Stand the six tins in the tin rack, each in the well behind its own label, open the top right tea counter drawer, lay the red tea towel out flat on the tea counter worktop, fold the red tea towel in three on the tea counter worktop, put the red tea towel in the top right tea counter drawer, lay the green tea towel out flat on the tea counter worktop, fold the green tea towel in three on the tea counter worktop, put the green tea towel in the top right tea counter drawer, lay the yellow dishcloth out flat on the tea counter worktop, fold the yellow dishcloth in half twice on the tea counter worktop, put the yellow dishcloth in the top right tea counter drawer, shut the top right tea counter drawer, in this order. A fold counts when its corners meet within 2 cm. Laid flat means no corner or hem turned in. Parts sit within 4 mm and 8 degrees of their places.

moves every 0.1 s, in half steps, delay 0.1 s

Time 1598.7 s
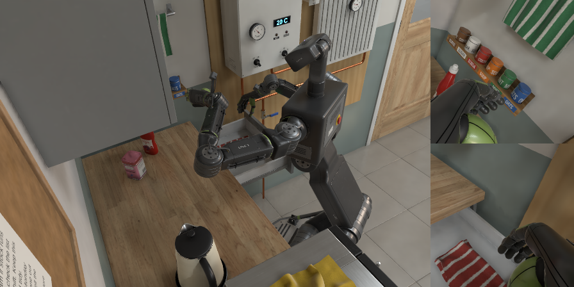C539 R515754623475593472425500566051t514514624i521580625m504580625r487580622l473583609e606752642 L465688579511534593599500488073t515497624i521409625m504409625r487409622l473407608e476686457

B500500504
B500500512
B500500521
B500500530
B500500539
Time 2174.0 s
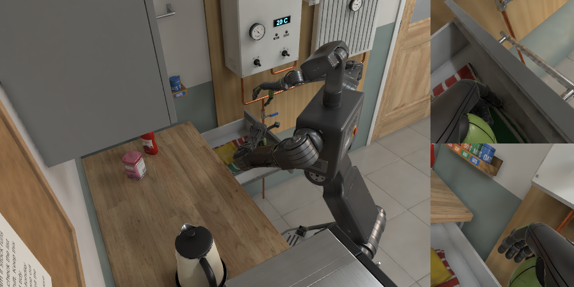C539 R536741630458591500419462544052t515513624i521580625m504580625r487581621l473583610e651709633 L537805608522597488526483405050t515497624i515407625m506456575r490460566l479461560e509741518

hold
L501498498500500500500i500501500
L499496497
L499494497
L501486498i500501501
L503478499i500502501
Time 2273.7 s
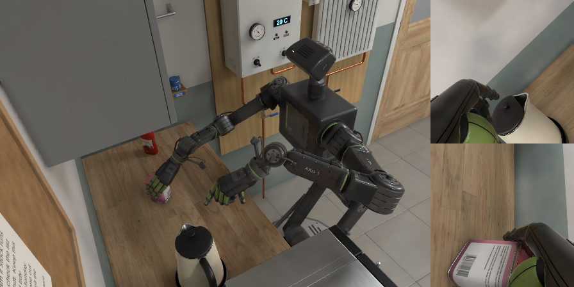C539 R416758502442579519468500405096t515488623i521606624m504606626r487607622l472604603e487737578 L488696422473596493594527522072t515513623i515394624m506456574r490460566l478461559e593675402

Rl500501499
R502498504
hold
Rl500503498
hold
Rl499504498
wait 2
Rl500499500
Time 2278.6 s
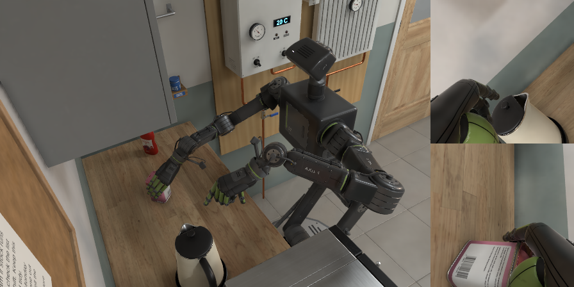C539 R416758502442579519468500405096t515488623i521606624m504606626r487607622l472605602e487737578 L488696422473596493594527522072t515513623i515394624m506456574r490460566l478461559e593675402

R515480498
R522468495
R528460494
R536452492
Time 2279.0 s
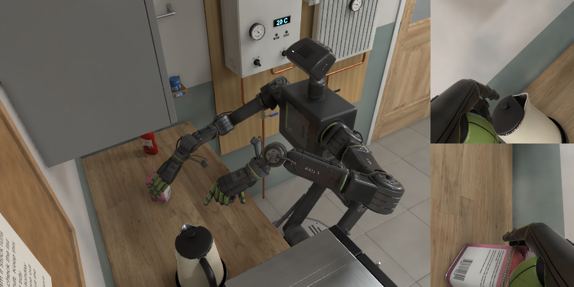C539 R419754501442579519468500405096t515488623i521606624m504606626r487607622l472605602e486736578 L488696422473596493594527522072t515513623i515394624m506456574r490460566l478461559e593675402

R532458494
R517476499
hold
hold
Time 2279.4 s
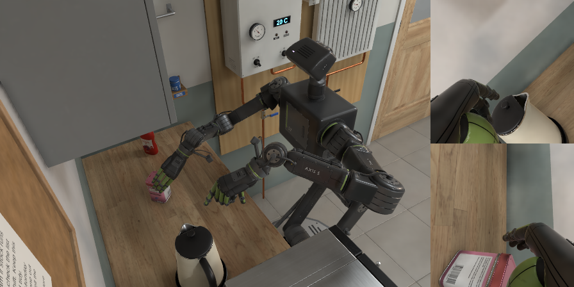C539 R424747499442579519468500405096t515488623i521606624m504606626r487607622l472605602e486735577 L488696422473596493594527522072t515513623i515394624m506456574r490460566l478461559e593674402

hold
R502498501
Re504506490
Re513520480
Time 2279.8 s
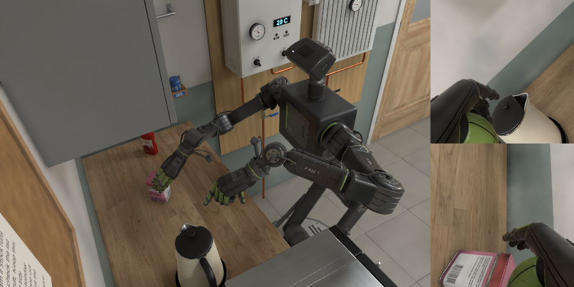C539 R424747499442579519468500405096t515488623i521606624m504606626r487607622l472605602e486736577 L488696422473596493594527522072t515513623i515394624m506456574r490460566l478461559e593675402

Re522532469
Re526534462
Re529532461
Re524526465
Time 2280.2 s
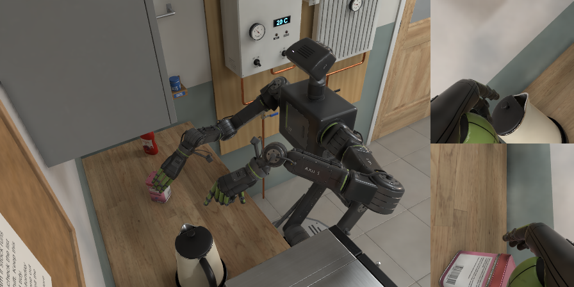C539 R424747499442579519468500405096t515488623i521606624m504606626r487607622l472605602e491743570 L488696422473596493594527522072t515513623i515394624m506456574r490460566l478461559e593674402

hold
R501498503
hold
hold
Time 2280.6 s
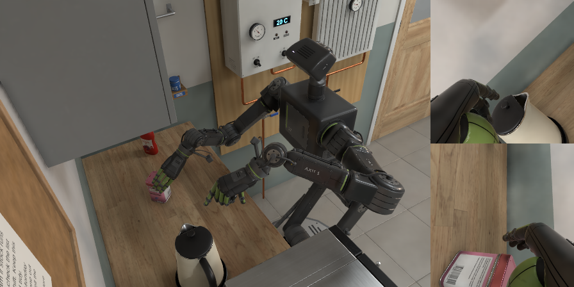C539 R424747499442579519468500405096t515488623i521606624m504606626r487607622l472605602e493745568 L488696422473596493594527522072t515513623i515394624m506456574r490460566l478461559e593675402

hold
R522468495e485480505
R542440489e469458511
R543440503501502503500e473464514
R531458526502506504500
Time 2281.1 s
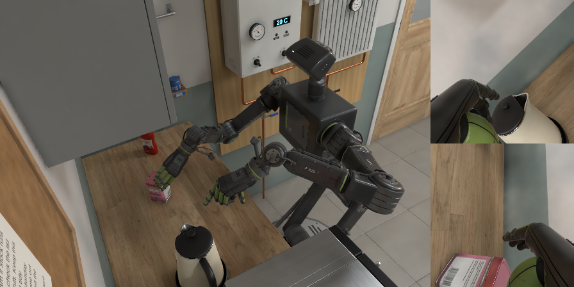C539 R429740497441578519468499405096t515488623i521606624m504606626r487607622l472605602e489739570 L488696422473596493594527522072t515513623i515394624m506456574r490460566l478461559e593674402

R518466551503506507500
R505470571503508507500
R496476589503508507500
R489478597505508508500
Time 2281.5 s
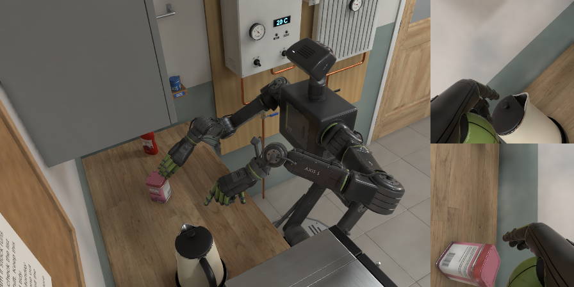C539 R432733509439575524463500407096t515488623i521606624m504606626r487607622l472605602e488739579 L488696422473596493594527522072t515513623i515394624m506456574r490460566l478461559e593675402

R482480597505510508500
R477480589503510507500i500499500r500499500l500499500
R474482583503508507500
R469484580505508508500t500501500r500499500
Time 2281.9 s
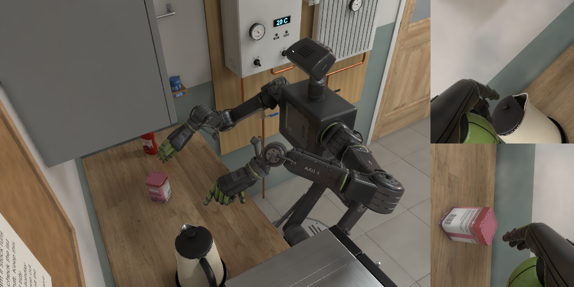C539 R428729529436571530457500410096t515488623i521605624m504606626r487607622l472603603e489738593 L488696422473596493594527522072t515513623i515394624m506456574r490460566l478461559e593675402

R467484579503508507500
R466484580503508507500i500499501m500499500r500499500
R468486581503508507500
R469486580504508505500t500501501m500498500r500499500l500502499
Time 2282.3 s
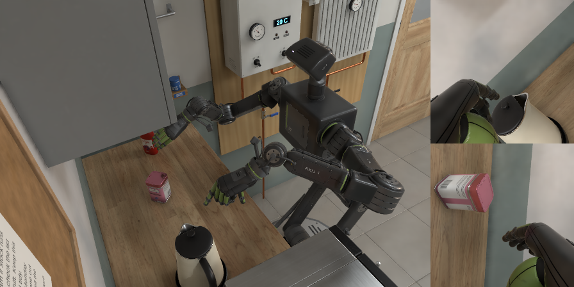C539 R420725546435567536452500412096t515489623i521605624m504605626r488605622l472601604e490736604 L488696422473596493594527522072t515513623i515394624m506456574r490460566l478461559e593675402

R468488577504510505500
R469490573503508507500i500499501r500499500
R470496566503506507500
R470502559504506505500t500503501i500498501m500501500r500497500l500499501
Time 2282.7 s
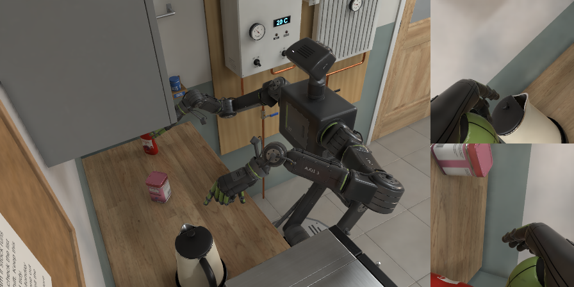C539 R413723562434563541447500415096t515490624i521603625m504604626r488604622l472602603e493734613 L488696422473596493594527522072t515513623i515394624m506456574r490460566l478461559e593675402

R460524548t500509502i500497501m500499500
R453542537t500502501i500499500m500497500
R469534519499500502500t500509502i500497501m500498500
R490512505t500497499i500501499m500498499
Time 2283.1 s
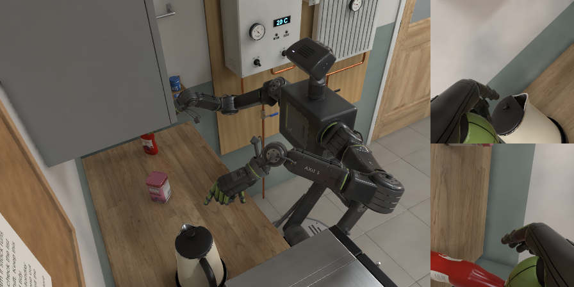C539 R404730572435562543445501416091t515495625i521599626m504602626r488602622l472601604e495735616 L488696422473596493594527522072t515513623i515394624m506456574r490460566l478461559e593675402

Rt500506501i500501500m500499500
Rt500513502i500497501m500497501
Rt500496499i500503499m501500500
Rm500501500
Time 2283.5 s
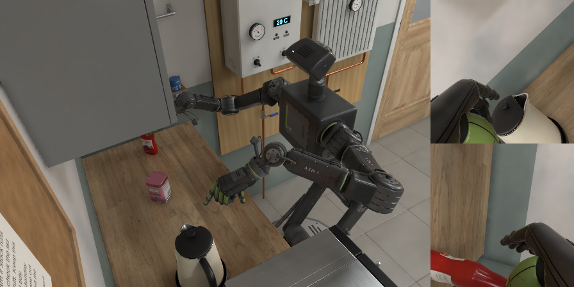C539 R404730572434561543445500416079t515504627i521597627m504600626r488602622l472601604e495735616 L488696422473596493594527522072t515513623i515394624m506456574r490460566l478461559e593675402

hold
R503498499i500502499
hold
Rt500499500
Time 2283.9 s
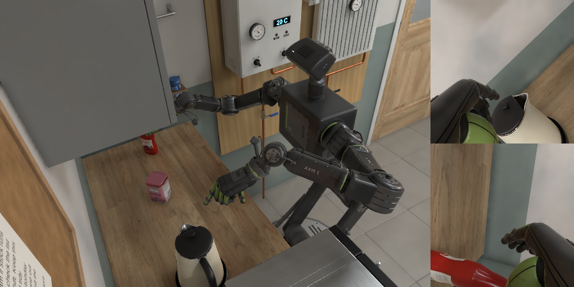C539 R404730572434561543445500416093t515493624i521601626m504601626r488602622l472601604e495735616 L488696422473596493594527522072t515513623i515394624m506456574r490460566l478461559e593675402

hold
hold
R492508509500498500500
R481516519500494500500
R478520524500492500500
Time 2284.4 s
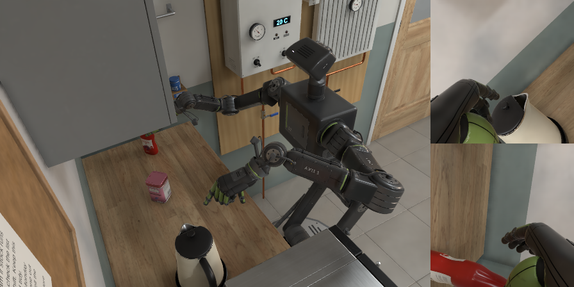C539 R403732573434562542446500416094t515492624i521601625m504601626r488602622l472601604e496735617 L488696422473596493594527522072t515513623i515394624m506456574r490460566l478461559e593675402

R479522522500492500500i500499500
R478522520500492500500t500505501i500497501m500499500
R475522517500494500500t500501500i500499500m500501500r500499500l500499501
R475520517500496500500t500505501i500497501m500499500
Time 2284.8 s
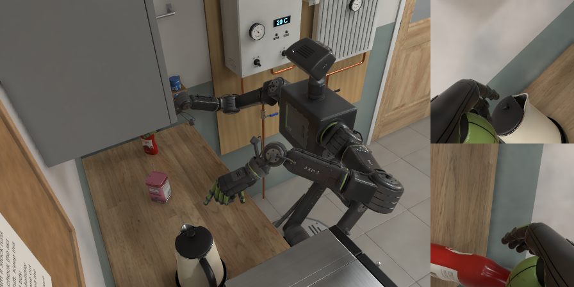C539 R397737577431562538451500413090t515495625i521599626m504601626r488602622l472601604e497735618 L488696422473596493594527522072t515513623i515394624m506456574r490460566l478461559e593675402

R477520514500496500500t500500499i500499500m500497500r500498500l500498501
R481516512t500508501i500496501m500498500r500498500
R487512509t500519502i500491501m500495500
R492506505t500497499i500501499m500499499
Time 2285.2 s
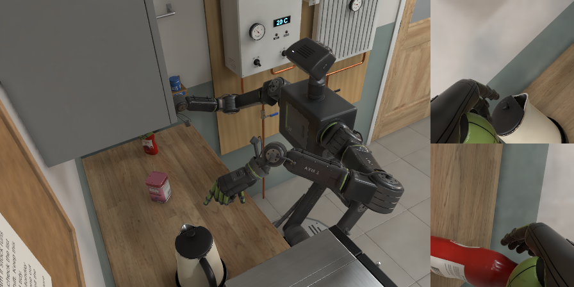C539 R392741580431562537453501412082t515500625i521596626m504599626r488599622l473598606e496735618 L488696422473596493594527522072t515513623i515394624m506456574r490460566l478461559e593675402

R496504502
Ri500506499m500502500
R502500501
R502498501
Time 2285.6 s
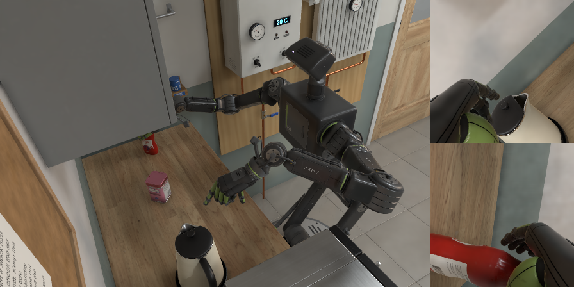C539 R391742581431562537453500412088t515496624i521599625m504599625r488599622l473598606e496735618 L488696422473596493594527522072t515513623i515394624m506456574r490460566l478461559e593675402

hold
Rt500506500i500494500m500494500r500494500l500495502
Ri500490500m500489500r500489500
Rt500506500i500496500m500495500r500495500l500495502
Rt500505500i500496500m500495500r500496500
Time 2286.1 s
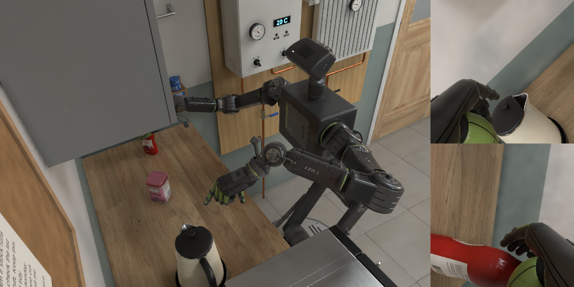C539 R391742581431562537453501412075t515501624i521591626m504591625r488591622l473591609e496735618 L488696422473596493594527522072t515513623i515394624m506456574r490460566l478461559e593675402

Rt500506501i500498500m500499500
Rt500517500i500492500m500495500
Rt500504500i500499500m500499500r500495500l499497500
Rt500513499i500494500m500495500r500494500l499495500
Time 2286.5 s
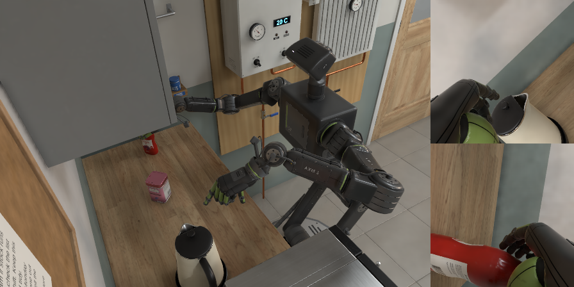C539 R391742581431562537453501412059t515513625i521586626m504587625r488589622l473589609e496735618 L488696422473596493594527522072t515513623i515394624m506456574r490460566l478461559e593675402

Rt499500500i500496500m500495500l500498500
Rt500499500m500495500r500495500l500500499
Rt500503500m500499500r500495500l500496499
Rt501516497i500493499m500497499r500498500l500497500
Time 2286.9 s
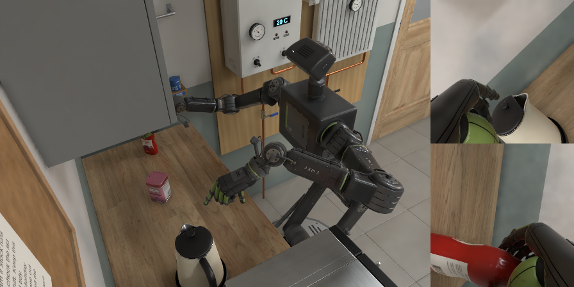C539 R391742581431562537453501412053t515514625i521582626m504582625r488582622l473585609e496735618 L488696422473596493594527522072t515513623i515394624m506456574r490460566l478461559e593675402

Rt501522496i500490499m500496499r500497500l500496500
Rt502527493i500487498m500493499
Rt503529491i499482497m500492499
Rt504531490i499478496m500489498r500498500l500499500
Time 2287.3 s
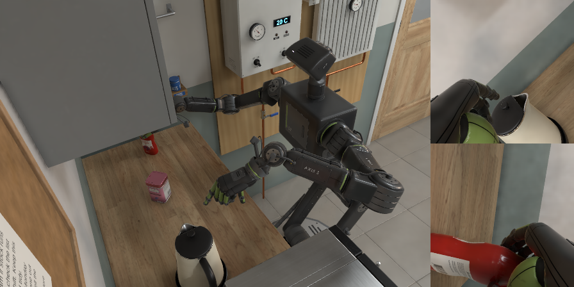C539 R391742581431562537453501412043t514523624i521581625m504581625r488579622l473580609e496735618 L488696422473596493594527522072t515513623i515394624m506456574r490460566l478461559e593675402

Ri499477496m500488498r500495500l500496500
Rr500495499
Rt504532489m501490498r500495499
hold
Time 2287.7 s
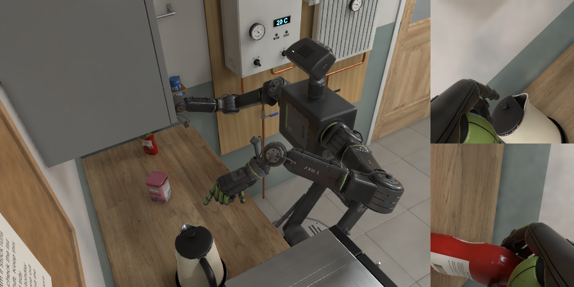C539 R391742581431562537453501412043t515522624i521580625m504579625r488576621l473576609e496735618 L488696422473596493594527522072t515513623i515394624m506456574r490460566l478461559e593675402

hold
R502494501
R503488499
R511474493499498502500
R523460486
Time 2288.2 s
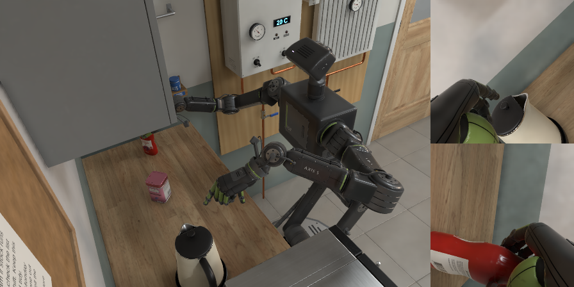C539 R391741580431562537454501411043t517522624i521580625m504579625r488575621l473576609e496734618 L487696422474596493594527522072t515513623i515394624m506456574r490460566l478461559e593675402

R533464481
R539476475t500533489
R543486473
R547488470500498500500
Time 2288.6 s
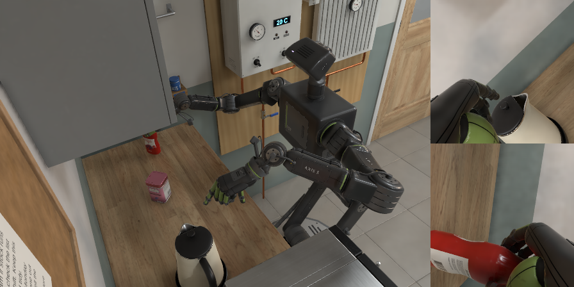C539 R399736575430562536454500411043t517522624i521580625m504579625r488575621l473576609e497735619 L488696422473596493594527522072t515513623i515394624m506456574r490460566l478461559e593675402

R552490466
R556492464499498502500t499532489
R558492461499498502500
R559492459500498500500
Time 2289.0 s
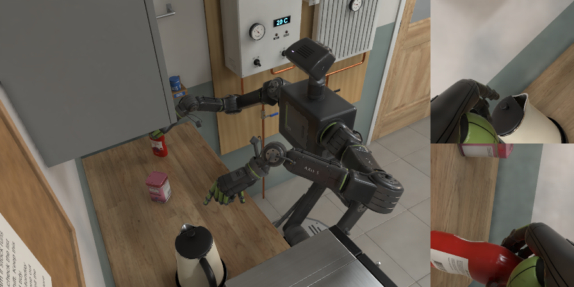C539 R410736567429562535455500410043t517522624i521580625m504579625r488575621l473576609e500738620 L488696422474596493594527522072t515513623i515394624m506456574r490460566l478461559e593675402

R560492457
R561496458500498500500
R560496457
R559494459500498500500e500520477
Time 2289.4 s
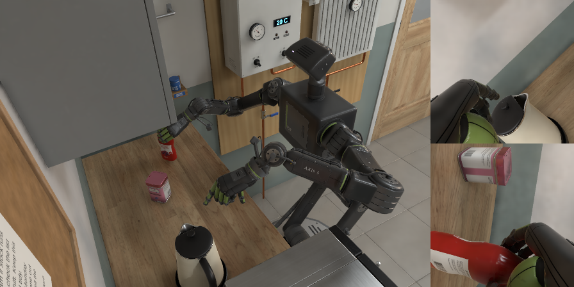C539 R422735558429562534457500410043t517522624i521580625m504579625r488575621l473576609e501740618 L488696422474596493594527522072t515513623i515394624m506456574r490460566l478461559e593675402

R556494459t498532489
R554496458500498500500
R554496458
R553496460500498500500
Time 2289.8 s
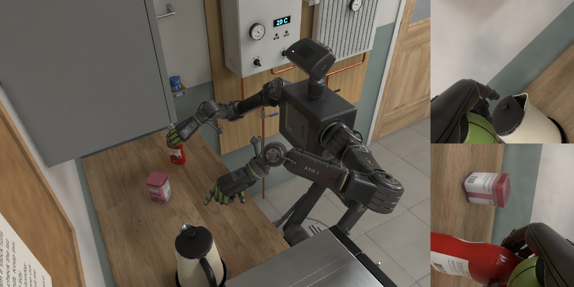C539 R434735549428561533458500409043t515522624i521580625m504579625r488576621l473576609e501744613 L488696422474596493594527522072t515513623i515394624m506456574r490460566l478461559e593675402

R554496458
R555496457500498500500
R556496455
R555496457500498500500
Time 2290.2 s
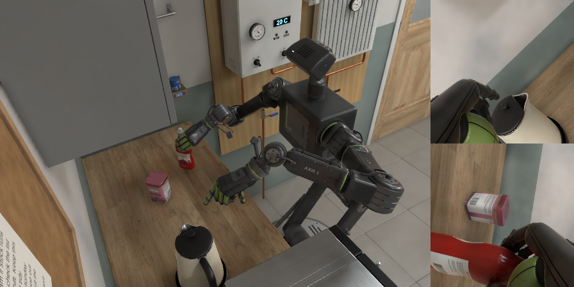C539 R445735539428561532459500409043t515522624i521580626m504579625r488576621l473576609e499747605 L488696422474596493594527522072t515513623i515394624m506456574r490460566l478461559e593675402

R555498457500498500500
R553500457500498500500
R549498460500498500500
R548498461500498500500
